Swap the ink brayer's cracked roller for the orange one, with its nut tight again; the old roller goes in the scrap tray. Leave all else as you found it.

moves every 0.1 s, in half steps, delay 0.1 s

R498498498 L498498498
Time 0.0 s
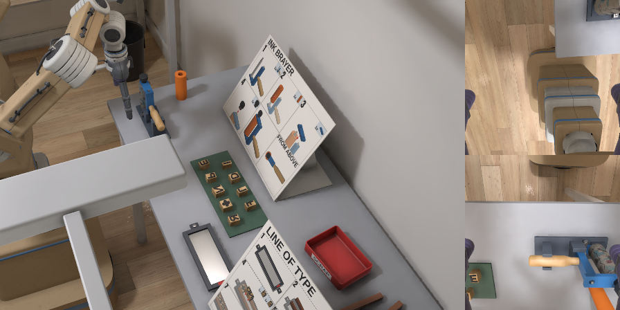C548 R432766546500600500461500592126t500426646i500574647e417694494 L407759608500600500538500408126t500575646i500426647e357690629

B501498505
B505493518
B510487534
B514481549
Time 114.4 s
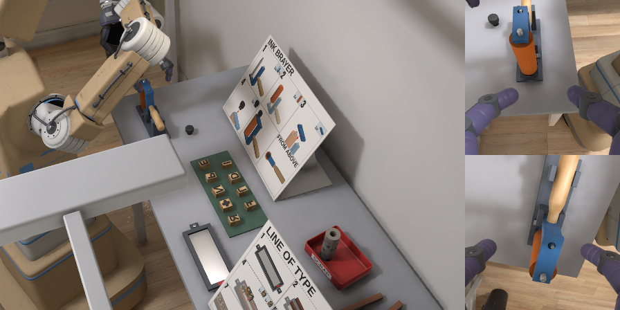C548 R452777575498600504423501437075t500450646i500541647e456697517 L423775609528571435408500460046t500532646i500469647e345705640

R533510482499462496500t500508500i500495500
R531512482500462498500t500508500i500495500
R533514480500462498500t500508500i500496500e505500493
R535518480500462498500t500506500i500499500
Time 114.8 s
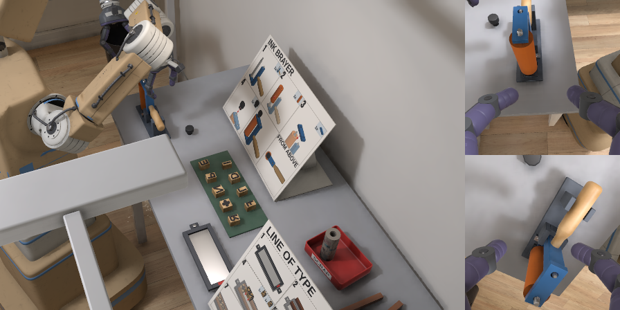C548 R458780572498600503440501420060t500458646i500535647e457697515 L423775609528571435408500460046t500532646i500469647e345705640

R533518480499462496500t500505499i500491498
R533522480500462498500t500504500i500499500
R533522480500462498500t500506499i500492499e518520497
R533524480498462498500t500513497i500484496e520524498
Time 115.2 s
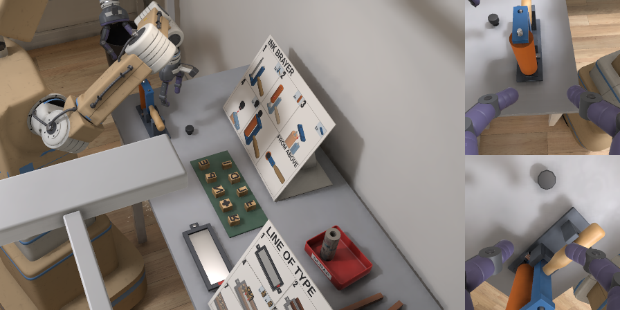C548 R466785568499600502467501406047t500466646i500530646e460699512 L423775609528571435408500460046t500532646i500469647e345705640

R531522482500464498500t500501500i500502500e516522499
R531522482500462498500e516522501
R531522482500464498500e516522501
R532522484498466498500i500505501e517522503
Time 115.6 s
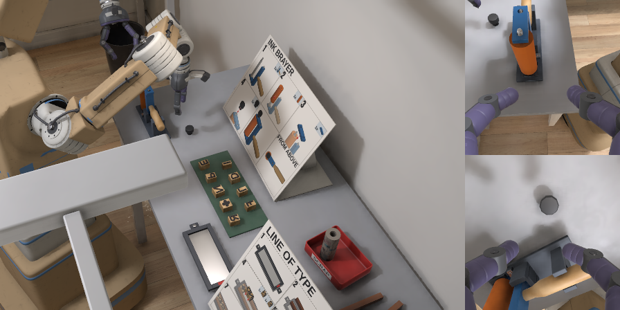C548 R472789565499600501490501401044t500468646i500529646e463702511 L423775609528571435408500460046t500532646i500469647e345705640

R526530485498472498500e519530505
R519542491500478498500e519536505
R509544494500488498500e518536507
R503536495e514530508
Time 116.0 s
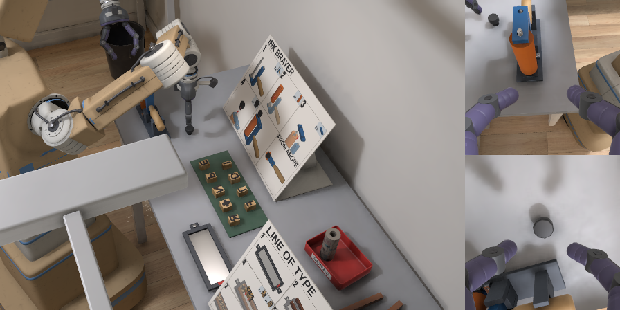C548 R478797563500600500508500400047t500467646i500531646e467707511 L423775609528571435408500460046t500532646i500469647e345705640

R498520498e509520504
R496508499
hold
hold
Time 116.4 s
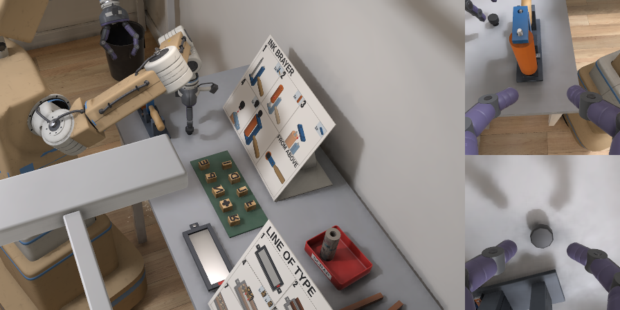C548 R478801562500600500509500400047t500467646i500531646e469711511 L423775609528571435408500460046t500532646i500469647e345705640

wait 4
R498500498500496500500
R498504498500492500500
R498510498500482500500
R496514499500474500500
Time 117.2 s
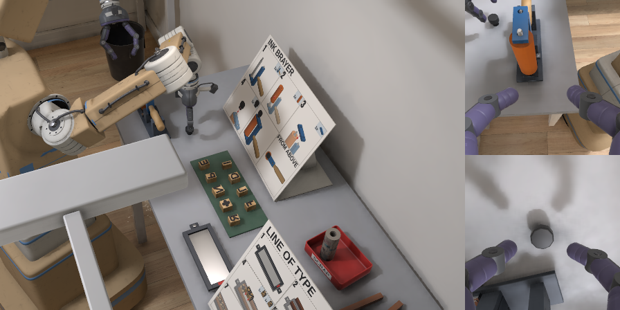C548 R478803562500600500515500401047t500467646i500531646e469712512 L423775609528571435408500460046t500532646i500469647e345705640

R498522498500468500500e511524504
R498526498502464500500
R498524498502466500500
R498518498500470500500
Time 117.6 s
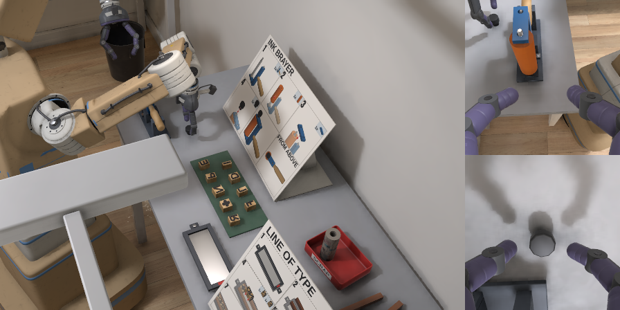C548 R478808562500600500538500408047t500467646i500531646e471715512 L423775609528571435408500460046t500532646i500469647e345705640

R496512499500478500500
R496506499500486500500
R498502498e503512504
hold
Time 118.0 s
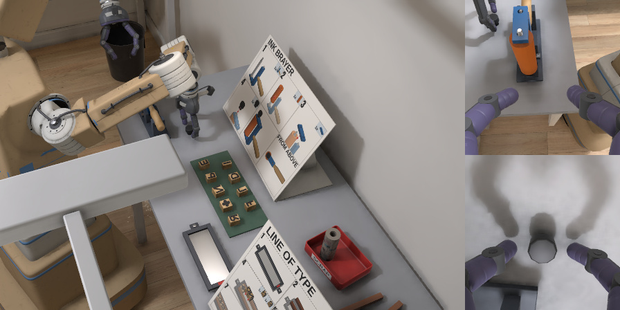C548 R477810562500600500548500412047t500467646i500531646e471717512 L423775609528571435408500460046t500532646i500469647e345705640

hold
hold
Rt500505500i500495500
hold
Rt500505500i500495500
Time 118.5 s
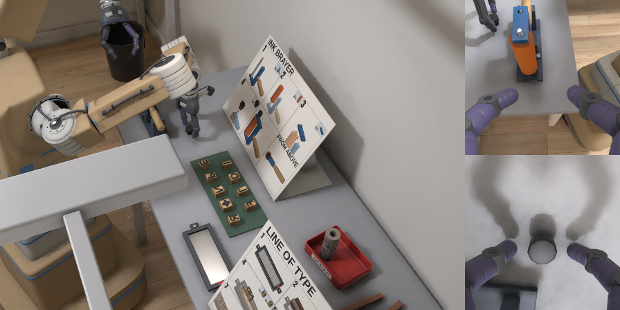C548 R478810562500600500548500412046t500468646i500531646e471717512 L423775609528571435408500460046t500532646i500469647e345705640

Rt500505500i500495500
Rt500505500i500495500
Rt500505500i500495500
Rt500505500i500495500
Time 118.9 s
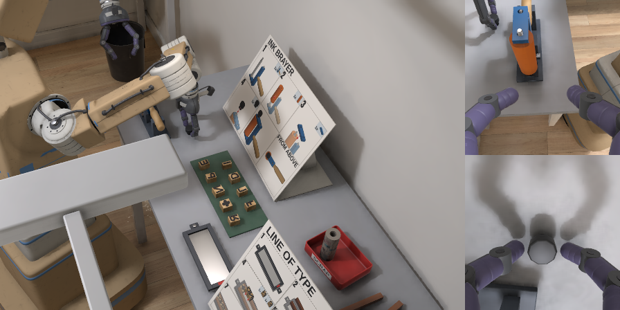C548 R478810562500600500548500412032t500475646i500524646e471717512 L423775609528571435408500460046t500532646i500469647e345705640

Rt500505500i500495500
Rt500505500i500495500
Rt500503499i500495499
Rt500510496i500484494
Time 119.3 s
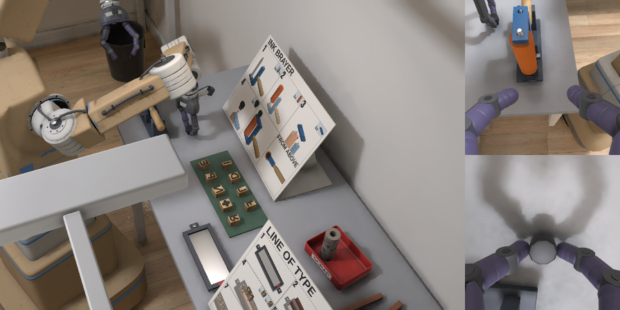C548 R478810562500600500548500412024t500480646i500520647e471717512 L423775609528571435408500460046t500532646i500469647e345705640

Rt500517492i500475488
R498496500t500519492i500472487
R498486500t500519492i500472487
R496472501
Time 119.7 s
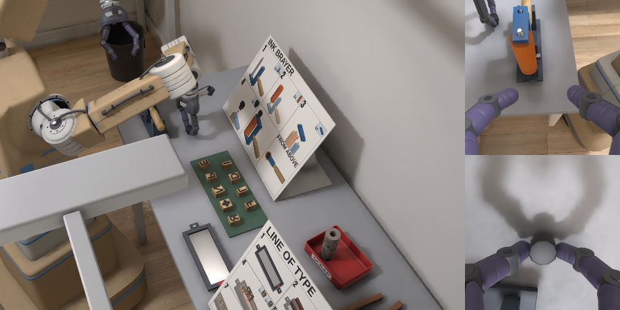C548 R478809563500600500548500412021t500481645i500519646e471717512 L423775609528571435408500460046t500532646i500469647e345705640

R491448504500494500500
R479428510500486500500
R463420521500476500500
R450422527500466500500
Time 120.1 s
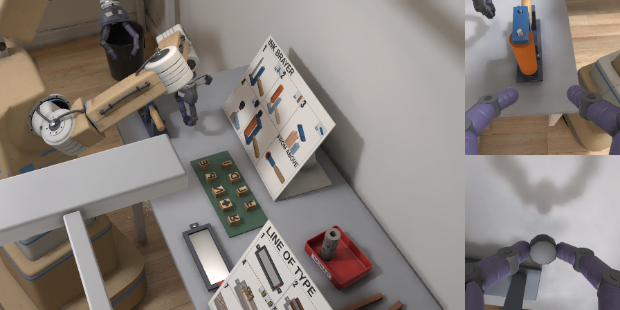C548 R474797565500600500556500417021t500481645i500519646e468709512 L423775609528571435408500460046t500532646i500469647e345705640

R445426532500460500500
R445432534500460500500
R445438534498460500500
R445444534498460500500
